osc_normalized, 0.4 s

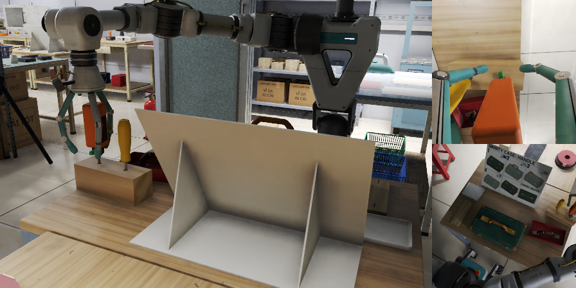R 700 -443 894, 0 0 -100, -50 -87 0, 71, tips 0 -42 199, 36 21 200, -37 20 199. Camera 1371 243 1222, -84 -43 -32, -46 89 1

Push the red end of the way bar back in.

[-0.039, 0.010, 0.018, 0.000, 0.000, 0.000, 0.05, 0.000, -0.035, 0.000, 0.030, 0.017, 0.000, -0.043, 0.028, 0.001]
